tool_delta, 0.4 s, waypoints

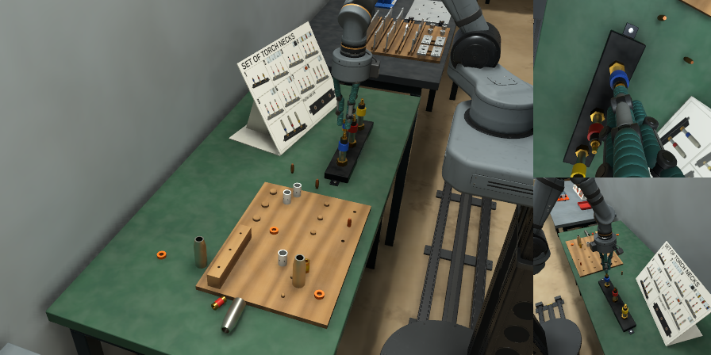R 217 730 1297, 0 100 0, -72 -1 -70, 15. Base. Camera 892, 0 58 82, 100 0 0

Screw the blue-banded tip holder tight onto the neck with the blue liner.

R501500505500500500485 B500500500
